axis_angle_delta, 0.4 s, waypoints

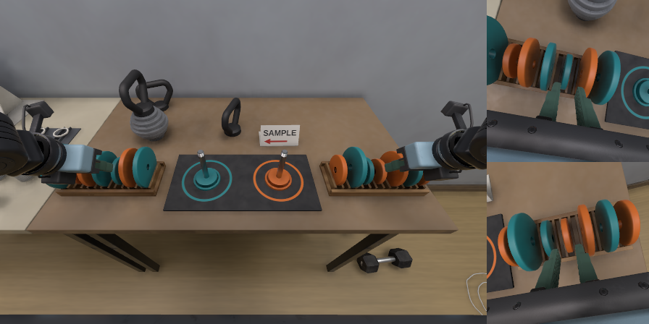R 499 -372 891, 45 0 -89, 1 -100 1, 24. L 490 336 901, 50 -1 -86, -1 -100 0, 23. Base. Head 0 50. Camera 208 0 1256, 64 0 -77, 0 -100 0

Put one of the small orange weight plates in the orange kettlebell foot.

right position: 0.0 0.0 0.0
left position: 2.8 0.6 -4.3
base: 0.0 0.0 0.0
